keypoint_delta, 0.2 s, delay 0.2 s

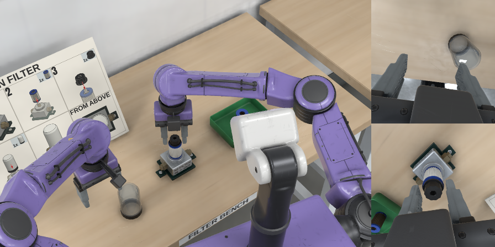R -49 1179 984, 0 100 0, -100 0 -5, 40. L -224 1156 796, 0 100 0, 83 0 56, 78. Base. Camera 1300, -1 75 66, 100 2 0

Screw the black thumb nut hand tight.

R500501499470500551529499453 L500500500 B500500500
